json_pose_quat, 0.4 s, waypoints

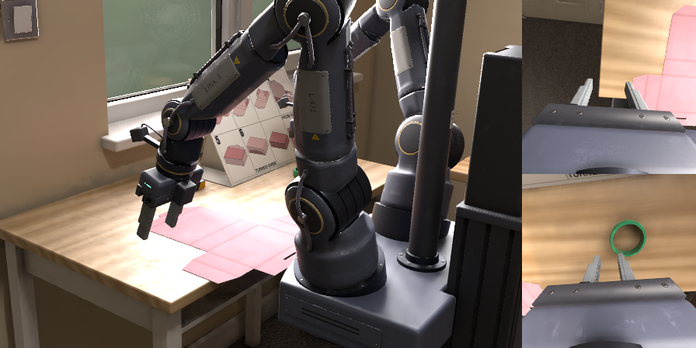R 456 -358 59, 0 0 -100, 0 -100 0, 31. L 344 306 125, 35 0 -94, 0 -100 0, 60. Base. Camera -459 1104 609, 56 -77 -32, -80 -60 3
{"right": {"position": [0.456, -0.358, 0.059], "rotation": [0.001, -1.000, -0.001, 0.001], "gripper": 0.031}, "left": {"position": [0.344, 0.306, 0.125], "rotation": [0.001, 0.985, -0.001, 0.175], "gripper": 0.060}, "base": [0.000, 0.000, 0.000]}

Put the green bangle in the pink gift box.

{"right": {"position": [0.472, -0.418, 0.058], "rotation": [-0.001, -1.000, -0.001, 0.000]}, "left": {"gripper": 0.057}}
